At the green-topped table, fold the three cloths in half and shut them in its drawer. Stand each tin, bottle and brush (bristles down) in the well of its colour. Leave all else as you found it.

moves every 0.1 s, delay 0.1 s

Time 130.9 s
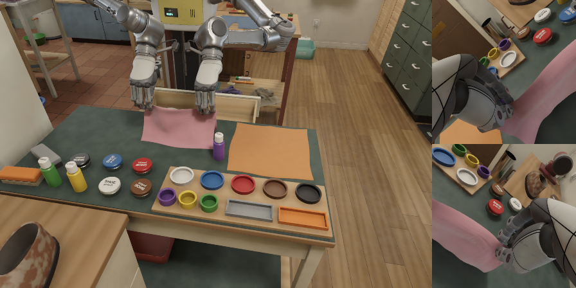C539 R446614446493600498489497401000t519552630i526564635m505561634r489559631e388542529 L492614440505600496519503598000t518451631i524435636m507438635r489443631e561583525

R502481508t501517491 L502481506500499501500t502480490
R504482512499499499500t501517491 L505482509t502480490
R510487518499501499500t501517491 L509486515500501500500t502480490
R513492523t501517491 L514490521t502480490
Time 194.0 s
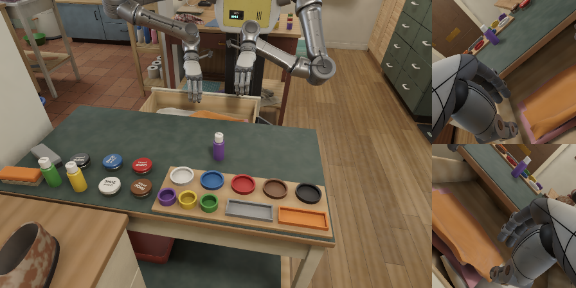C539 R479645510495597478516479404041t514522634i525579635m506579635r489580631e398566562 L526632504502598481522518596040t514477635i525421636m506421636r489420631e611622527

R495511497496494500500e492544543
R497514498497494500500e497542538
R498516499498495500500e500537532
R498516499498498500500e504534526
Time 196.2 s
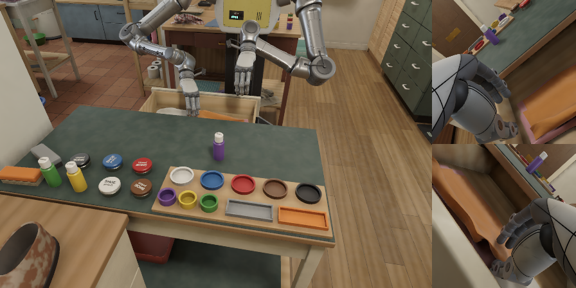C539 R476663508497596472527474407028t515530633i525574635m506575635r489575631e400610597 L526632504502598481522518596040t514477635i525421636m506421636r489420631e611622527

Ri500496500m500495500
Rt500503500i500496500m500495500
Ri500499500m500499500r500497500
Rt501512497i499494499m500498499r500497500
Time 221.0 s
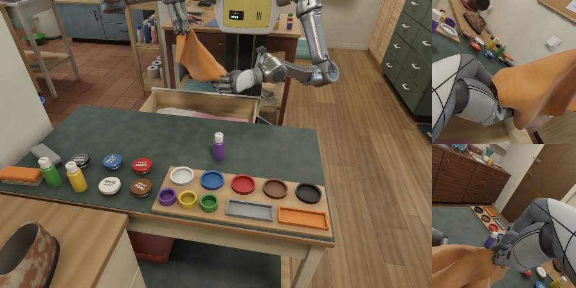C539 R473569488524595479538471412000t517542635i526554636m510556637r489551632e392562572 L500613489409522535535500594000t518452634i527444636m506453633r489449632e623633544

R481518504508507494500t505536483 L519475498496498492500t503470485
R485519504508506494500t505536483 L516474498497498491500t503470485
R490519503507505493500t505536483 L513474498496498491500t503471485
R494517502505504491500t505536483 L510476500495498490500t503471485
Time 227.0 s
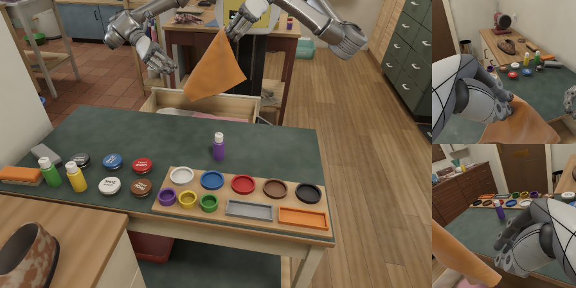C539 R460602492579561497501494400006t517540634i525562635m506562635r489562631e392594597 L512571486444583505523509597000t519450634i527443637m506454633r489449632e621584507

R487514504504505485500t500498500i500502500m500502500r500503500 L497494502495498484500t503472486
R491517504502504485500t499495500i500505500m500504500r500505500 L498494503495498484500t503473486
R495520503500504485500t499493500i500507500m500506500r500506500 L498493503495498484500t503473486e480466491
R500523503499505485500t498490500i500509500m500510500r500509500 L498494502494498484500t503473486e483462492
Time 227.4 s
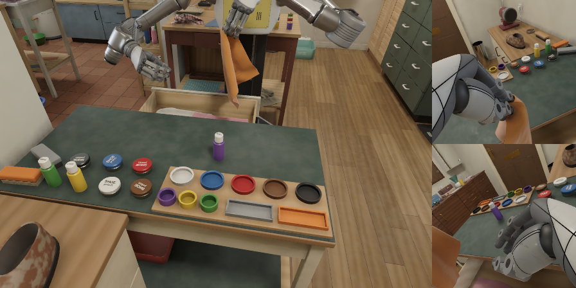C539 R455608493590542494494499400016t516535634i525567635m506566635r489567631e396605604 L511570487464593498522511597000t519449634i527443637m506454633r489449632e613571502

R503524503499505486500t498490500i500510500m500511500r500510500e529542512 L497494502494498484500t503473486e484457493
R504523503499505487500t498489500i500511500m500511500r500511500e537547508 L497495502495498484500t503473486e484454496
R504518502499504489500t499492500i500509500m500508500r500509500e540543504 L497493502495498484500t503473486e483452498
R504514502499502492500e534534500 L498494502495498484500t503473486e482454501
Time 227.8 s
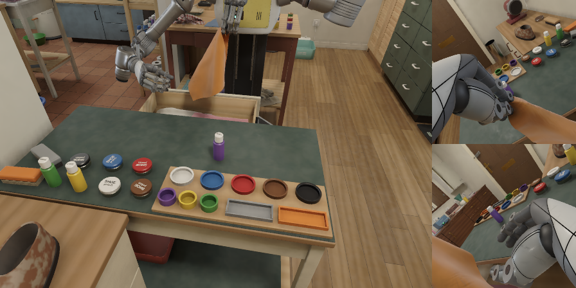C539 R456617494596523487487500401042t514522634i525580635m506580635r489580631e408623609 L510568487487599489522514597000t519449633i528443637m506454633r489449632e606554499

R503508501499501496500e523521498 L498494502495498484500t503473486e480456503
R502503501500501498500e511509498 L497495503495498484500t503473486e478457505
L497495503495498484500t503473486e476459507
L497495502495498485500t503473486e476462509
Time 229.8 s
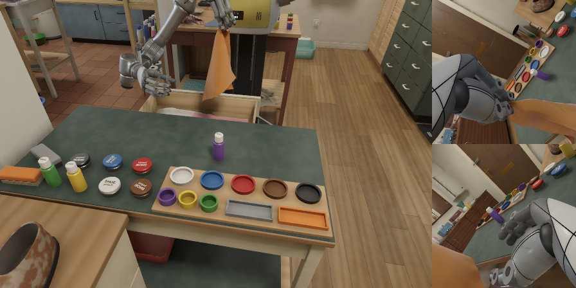C539 R456620494597517485485500401048t513519634i525583635m506583635r489584631e419632610 L509564487537589474524518596000t519449633i528442637m506454633r489449632e584513507

Lt503473486
Lt503473486
Lt503473486
Lt503473486
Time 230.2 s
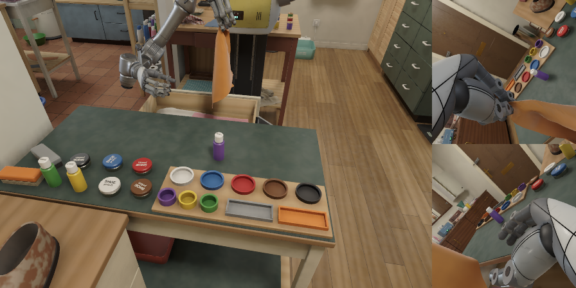C539 R456620494597517485485500401048t513519634i525583635m506583635r489584631e419632610 L509564487537589474524518596000t519449633i528442637m506454633r489449632e584513507

Lt503473486
Lt503473486
Lt503473486
Lt503473486
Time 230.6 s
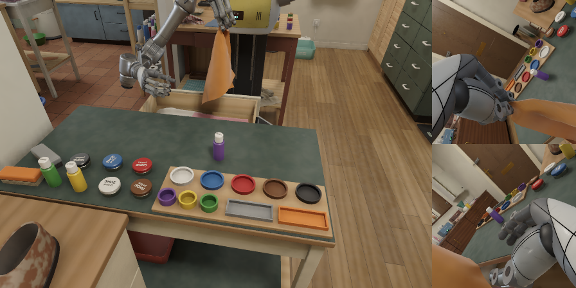C539 R456620494597517485485500401048t513519634i525583635m506583635r489584631e419632610 L509564487537589474524518596000t519449633i528442637m506454633r489449632e584513507

Lt503473486
Lt503473486
Lt503473486
Lt503473486
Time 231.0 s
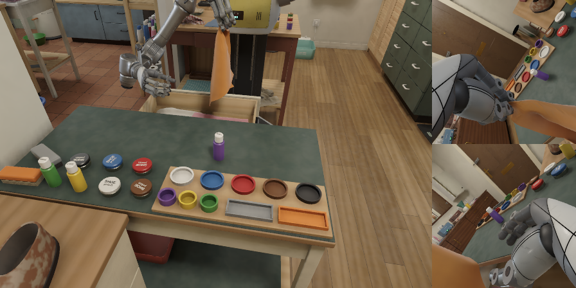C539 R456620494597517485485500401048t513519634i525583635m506583635r489584631e419632610 L509564487537589474524518596000t519449633i528442637m506454633r489449632e584513507

Lt503473486
Lt503473486
Lt503473486
Lt503473486
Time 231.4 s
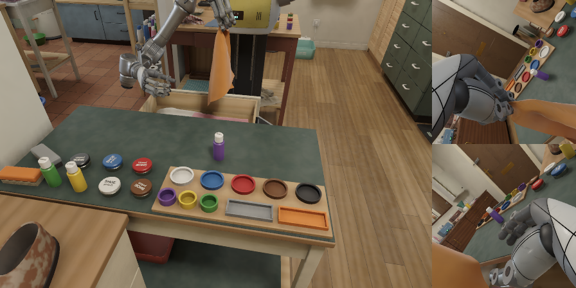C539 R456620494597517485485500401048t513519634i525583635m506583635r489584631e419632610 L509564487537589474524518596000t519449633i528442637m506454633r489449632e584513507

Lt503473486
Lt503473486
Lt503473486
Lt503473486
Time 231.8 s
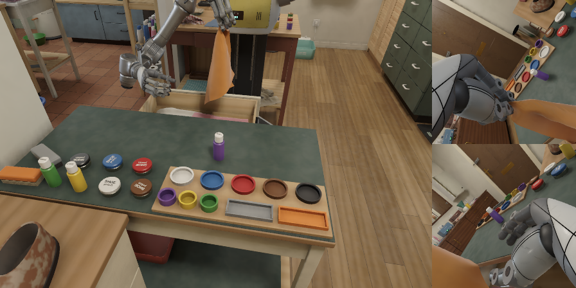C539 R456620494597517485485500401048t513519634i525583635m506583635r489584631e419632610 L509564487537589474524518596000t519449633i528442637m506454633r489449632e584513507

Lt503473486
Lt503473486
Lt503473486
Lt503473486
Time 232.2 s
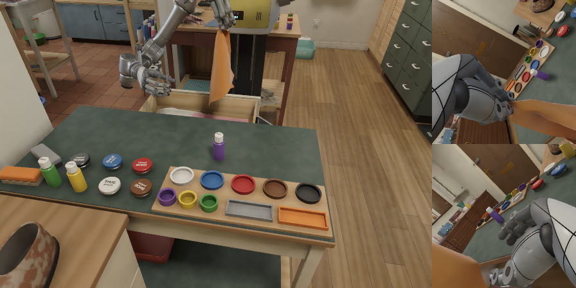C539 R456620494597517485485500401048t513519634i525583635m506583635r489584631e419632610 L509564487537589474524518596000t519449633i528442637m506454633r489449632e584513507

Lt503473486
Lt503473486
Lt503473486
Lt503473486
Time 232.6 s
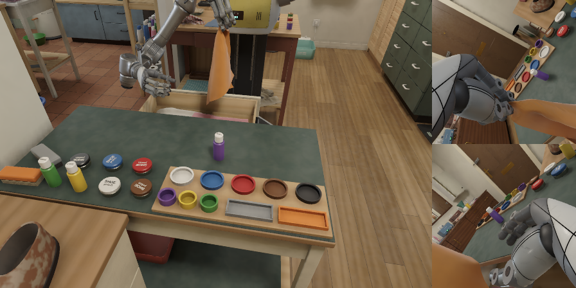C539 R456620494597517485485500401048t513519634i525583635m506583635r489584631e419632610 L509564487537589474524518596000t519449633i528442637m506454633r489449632e584513507

Lt503473486
Lt503473486
Lt503473486
Lt503473486
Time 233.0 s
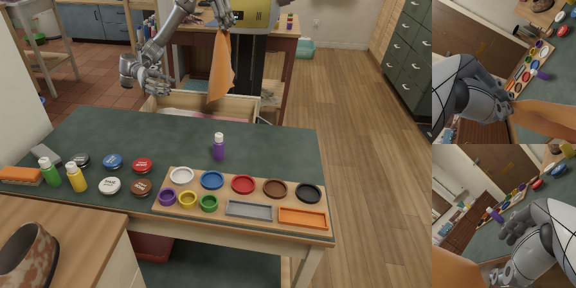C539 R456620494597517485485500401048t513519634i525583635m506583635r489584631e419632610 L509564487537589474524518596000t519449633i528442637m506454633r489449632e584513507

Lt503473486
Lt503473486
Lt503473486
Lt503473486
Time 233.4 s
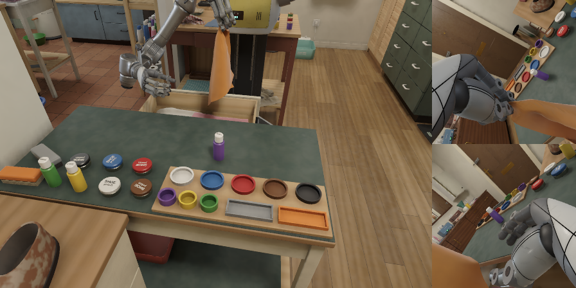C539 R456620494597517485485500401048t513519634i525583635m506583635r489584631e419632610 L509564487537589474524518596000t519449633i528442637m506454633r489449632e584513507

Lt503473486
Lt503473486
Lt503473486
Lt503473486
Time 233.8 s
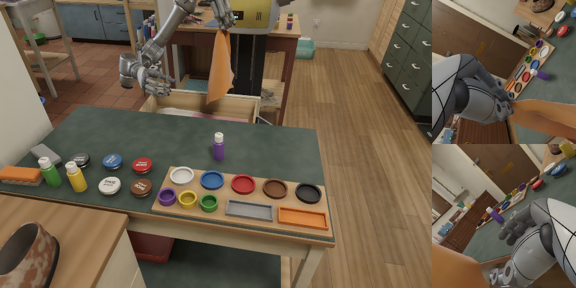C539 R456620494597517485485500401048t513519634i525583635m506583635r489584631e419632610 L509564487537589474524518596000t519449633i528442637m506454633r489449632e584513507

Lt503473486
Lt503473486
Lt503473486
Lt503473486
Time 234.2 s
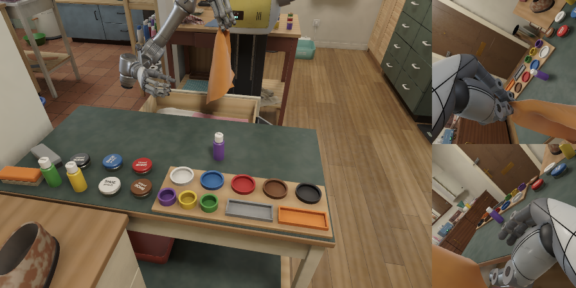C539 R456620494597517485485500401048t513519634i525583635m506583635r489584631e419632610 L509564487537589474524518596000t519449633i528442637m506454633r489449632e584513507

Lt503473486
Lt503473486
Lt503473486
Lt503473486
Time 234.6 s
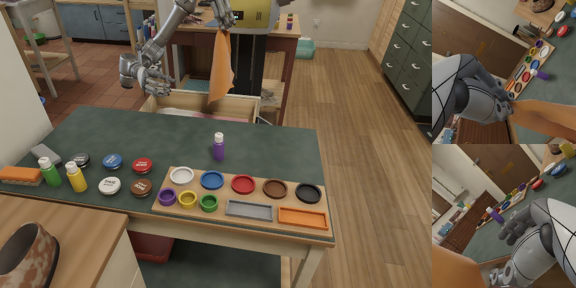C539 R456620494597517485485500401048t513519634i525583635m506583635r489584631e419632610 L509564487537589474524518596000t519449633i528442637m506454633r489449632e584513507

Lt503473486
Lt503473486
Lt503473486
Lt503473486
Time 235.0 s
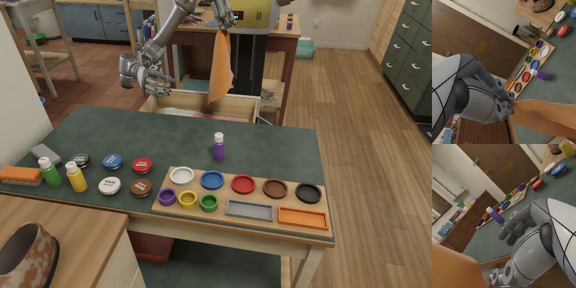C539 R456620494597517485485500401048t513519634i525583635m506583635r489584631e419632610 L509564487537589474524518596000t519449633i528442637m506454633r489449632e584513507

Lt503473486
Lt503473486
Lt503473486
Lt503473486
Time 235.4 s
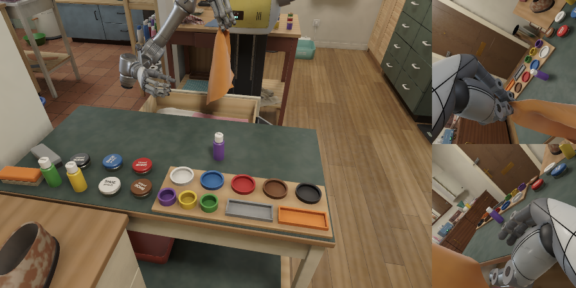C539 R456620494597517485485500401048t513519634i525583635m506583635r489584631e419632610 L509564487537589474524518596000t519449633i528442637m506454633r489449632e584513507

Lt503473486
Lt503473486
Lt503473486
Lt503473486
L501499501500499501500t503473486e500497501
L501499501501499503500t503473486e503494502
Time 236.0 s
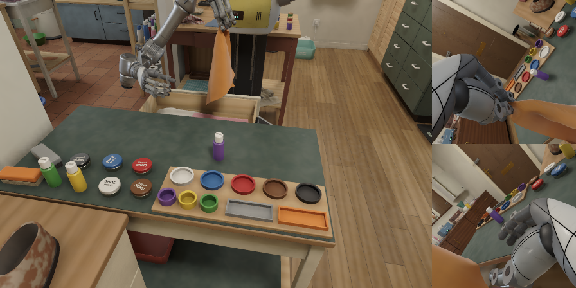C539 R456620494597517485485500401048t513519634i525583635m506583635r489584631e419632610 L509564487537589474524518596000t519449633i528442637m506454633r489449632e584513507

L502498501502499506500t503473486e508496501
L502498501502500510500t503473486
L502498500503499514500t503473486
L503498500504499516500t503473486
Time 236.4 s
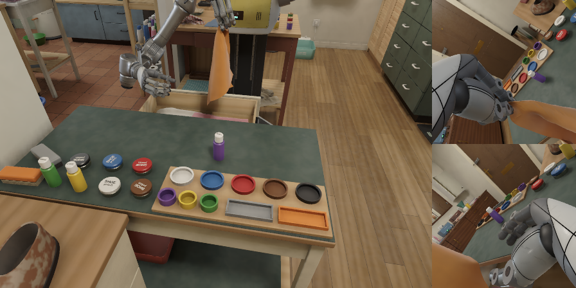C539 R456620494597517485485500401048t513519634i525583635m506583635r489584631e419633610 L508564487529593476521518596000t519449633i528442637m506454633r489449632e587512508

L503498500504499518500t503473486
L502498500504499518500t503473486
L502498500504498518500t503473486
L502499500504498518500t503473486e525517495
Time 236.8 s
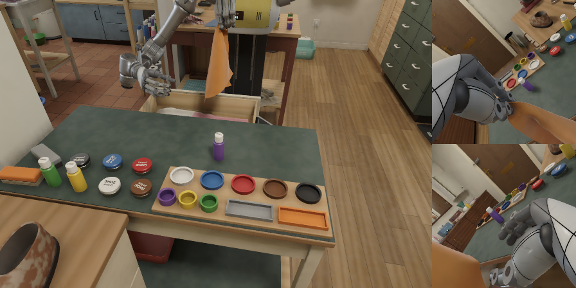C539 R456620494597517485485500401048t513519634i525583635m506583635r489584631e419633610 L508564487506598482516517597000t519449633i528443637m506454632r489449632e598517505

L502499500504499519500t503473486
L502499501504499519500t503472486
L503499500504499518500t503473486
L502499500504499518500t503473486
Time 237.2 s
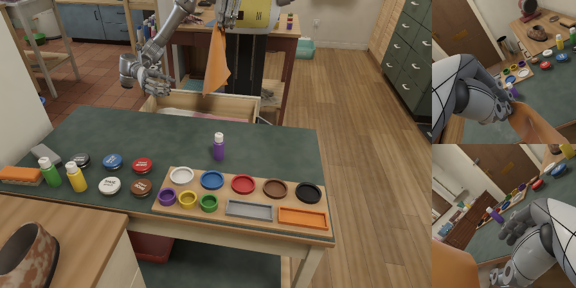C539 R456620494597517485485500401048t513519634i525583635m506583635r489584631e419632610 L507564487480597488509514599000t519449633i528443637m506454632r489449632e608525503

L501500500504499519500t503473486e523523499
L502500500504498519500t503473486
L502500501504499519500t503473486
L502501500504499519500t503473486
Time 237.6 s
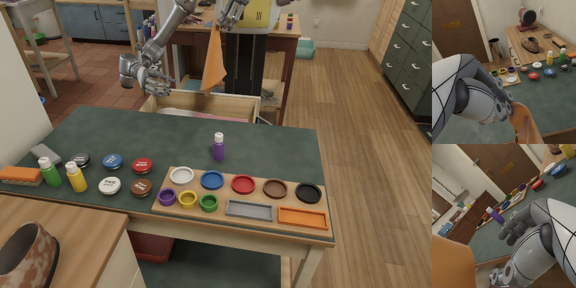C539 R456620494597517485485500401048t513519634i525583635m506583635r489584631e419632610 L506564487455589492504510599000t519449633i527443637m506454632r489449632e618534503

L501501500504499518500t503473486
L501501500504499518500t503473486
L501501500504499518500t503473486
L501501501503499517500t503473486
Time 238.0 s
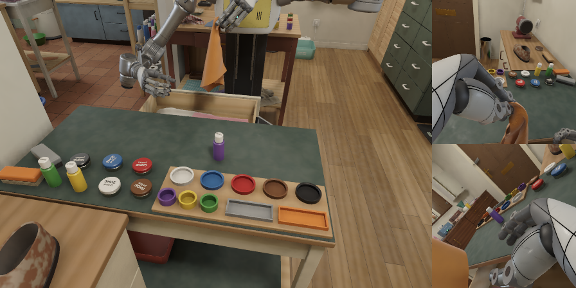C539 R456620494597517485485500401048t513519634i525583635m506583635r489584631e419632610 L505563486433575496500505600000t519449633i527443636m506454632r489449632e625547503

L501501501503499514500t503473486e511526504
L501501501502499511500t503473486
L501500501501499507500t503473486
Lt503473486
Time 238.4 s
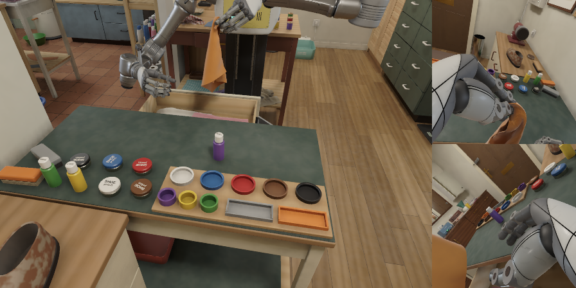C539 R456620494597517485485500401048t513519634i525583635m506583635r489584631e419633610 L505563486420560498498501600000t519449633i527443636m506454632r489449632e630558505

L501499501500500502500t503473486
Lt503473486
Lt503473486
Lt503473486
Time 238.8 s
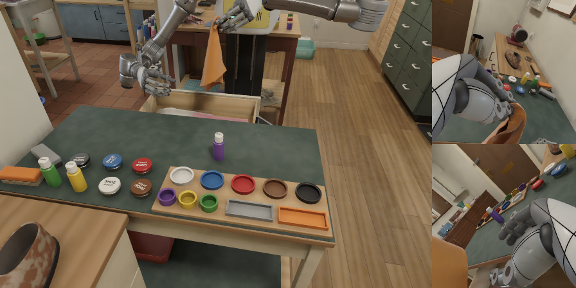C539 R456620494597517485485500401048t513519634i525583635m506583635r489584631e418633610 L504563486418557498498500600000t519449633i527443636m506454632r489449632e630560505

Lt503473486
Lt503473486
Lt503473486
Lt503473486
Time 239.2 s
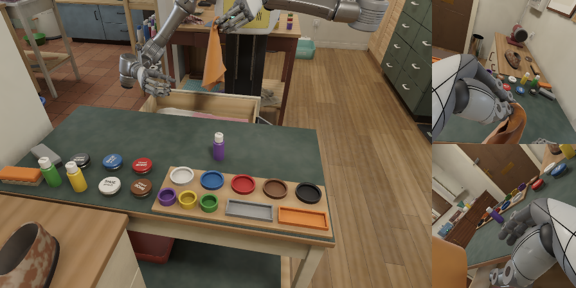C539 R456620494597517485485500401048t513519634i525583635m506583635r489584631e419633610 L504563486418557498498500600000t519449633i527443636m506454632r489449632e630560505

Lt503473486
Lt503473486
Lt503473486
Lt503473486
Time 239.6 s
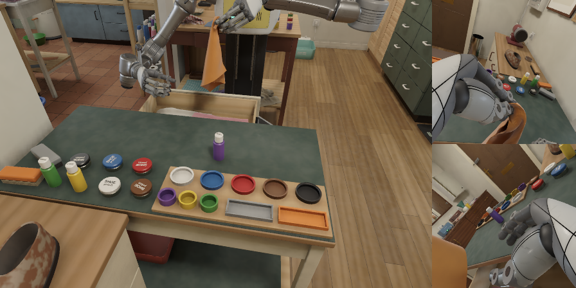C539 R456620494597517485485500401048t513519634i525583635m506583635r489584631e419633610 L504563486418557498498500600000t519449633i527443636m506454632r489449632e630560505

Lt503473486
Lt503473486
Lt503473486
Lt503473486
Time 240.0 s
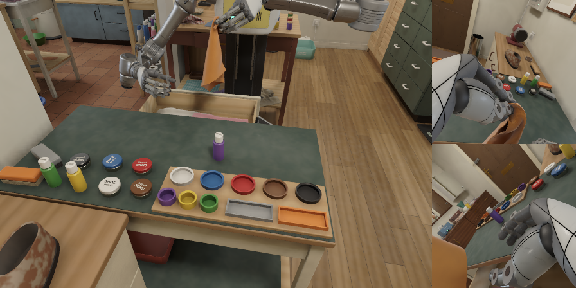C539 R456620494597517485485500401048t513519634i525583635m506583635r489584631e419633610 L504563486418557498498500600000t519449633i527443636m506454632r489449632e630560505

Lt503473486
Lt503473486
Lt503473486
Lt503473486
Lt503473486
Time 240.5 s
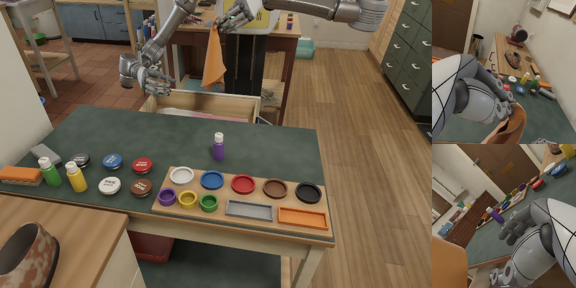C539 R456620494597517485485500401048t513519634i525583635m506583635r489584631e419633610 L504563486418557498498500600000t519449633i527443636m506454632r489449632e630560505

Lt503473486
Lt503473486
Lt503473486
Lt503473486
Lt503473486
Lt503473486
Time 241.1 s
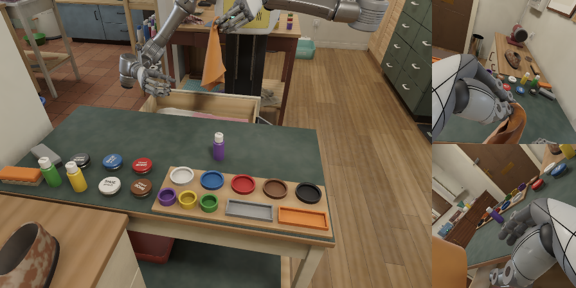C539 R456620494597517485485500401048t513519634i525583635m506583635r489584631e419633610 L504563486418557498498500600000t519449633i527443636m506454632r489449632e630560505

Lt503473486
Lt503473486
L501499501500500500500t503473486
R502497502499502500500 L500498500501498498500t503473486
R503496503499503500500 L499497499501495495500t503473486
R504496504500505500500 L497496499502493493500t503473486
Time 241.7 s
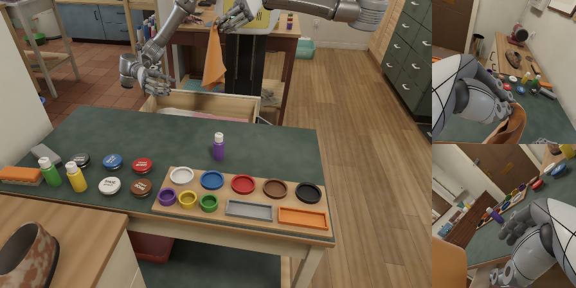C539 R456620494597517484484500401048t513519634i525583635m506583635r489584631e419633610 L504563486419558498497499600000t519449633i527443636m506454632r489449632e629559505

R504495504500506499500 L496495497502491491500t503473486
R505494505500507499500 L496494496503489489500t503473486
R506493505499508499500 L495494496503488487500t503473486
R506493505499509499500 L495494496503488487500t503473486
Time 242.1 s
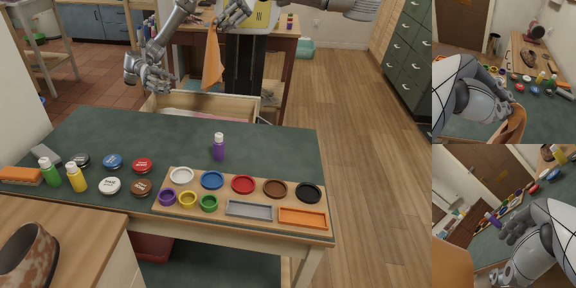C539 R458618495596516476475500403048t513519634i525583635m506583635r489584631e419633615 L503562484427568490484497599000t519449633i528444636m506454632r489449632e620550502

R506493505499509499500 L495493496503488487500t503473486
R507493505500508499500 L495493496503488487500t503473486
R507493505500508499500 L495494496503487486500t503473486e463469501
R506493505499508499500 L494494496503487486500t503473486e463469503
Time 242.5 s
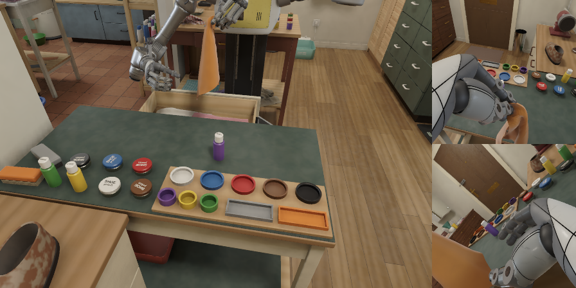C539 R460616496592514464463500407048t513519634i525583635m506583635r489584631e419634621 L501560482443581483467497594000t519449633i528444636m506454632r489449632e607538500

R506493506499508499500 L494494496503488487500t503473486e464465507
R506493505499509500500 L494494495504488487500t503473486e466463510
R507492506499508499500 L495493495503487487500t503473486e465463513
R507492506500508499500 L495494495503487487500t503473486e464466515
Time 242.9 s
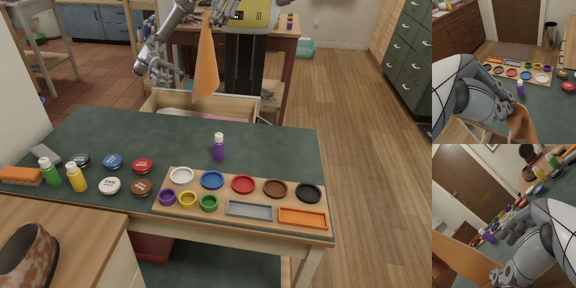C539 R462613497587513452452499412048t513519634i525583635m506583635r489584631e417631626 L499559479463591479450500587000t519449633i528444636m506454632r489449631e592523503

R508492505500508499500e503502504 L495494495503488487500t503473486e462469517
R508492505499508499500e515512503 L495494495503488487500t503473486e461472519
R507492505499508499500e526521503 L495494495503488487500t503473486e459477520
R507493505500508500500 L495495494503488487500t503473486e457482521
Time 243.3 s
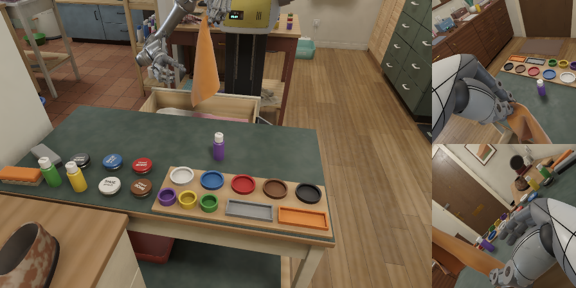C539 R464610499581511442442499419048t513519634i525583635m506583635r489584631e420632629 L497557476485597479436506576000t519449633i528443636m506454632r489449631e577510510

R507493504500508500500 L494495494503488487500t503473486e455487522
R506493504499508499500 L495495494503488487500t503473486e453492523
R506493504499508499500 L495495495503488488500t503473486e453498524
R506494504500508499500 L495496496502490489500t503473486e456503523
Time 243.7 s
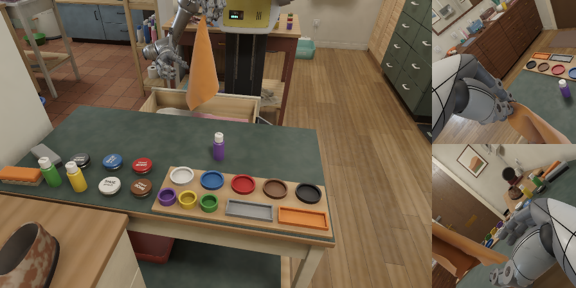C539 R466607500573509432432499426048t513519634i525583635m506583635r489584631e435642630 L495556474507598484425516564000t519449633i528443637m506454632r489449631e559503519

R505494504500507500500 L496496496501492491500t503473486e461507520
R504495503500505500500 L498497497501494493500t503473486e470508515
R504497502 L500498499500496495500t503473486
R503498501500501500500 L501499500t503473486
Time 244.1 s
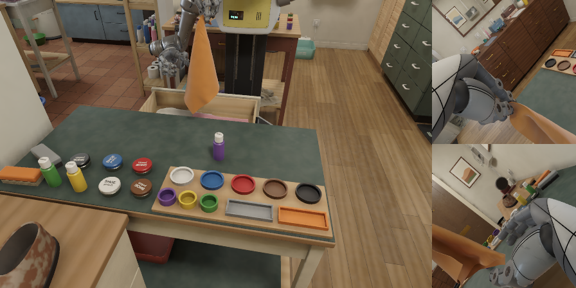C539 R467606501567509426426500433048t513519634i525583635m506583635r489584631e448648629 L494554472521597489420523556000t519449633i528443637m506454632r489449631e544505527

R502499501 Lt503473486
Lt503473486
Lt503473486
Lt503473486
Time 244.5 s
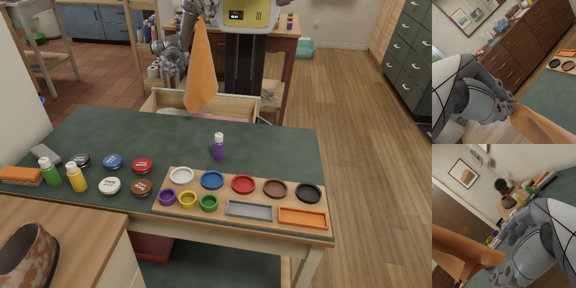C539 R468605501565509425425500434048t513519634i525583635m506583635r489584631e449648629 L494554471524596490420526554000t519449633i528443637m506454632r489449631e542506528

Lt503473486
Lt503473486
Lt503473486
L502499502t503473486
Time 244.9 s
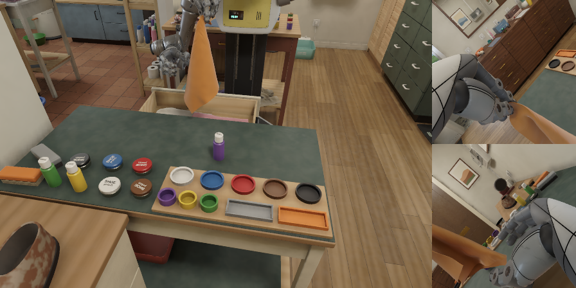C539 R468605501565509425425500434048t513519634i525583635m506583635r489584631e449648629 L494554471524596490420526554000t519449633i528443637m506454632r489449631e542506528

Lt503473486
L502499501500499500500t503473486
Lt503473486
Lt503473486
